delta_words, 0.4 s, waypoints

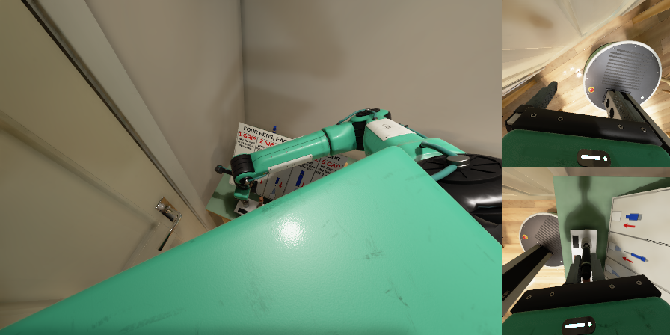R -23 746 304, 0 100 0, 21 0 98, 17. L -294 967 -122, 0 100 0, 90 0 43, 110. Base. Head -26 60. Camera 1673, 0 87 50, 100 0 0

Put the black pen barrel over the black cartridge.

R right 1 down 2 away 1 cw 20 close 17 B500500500
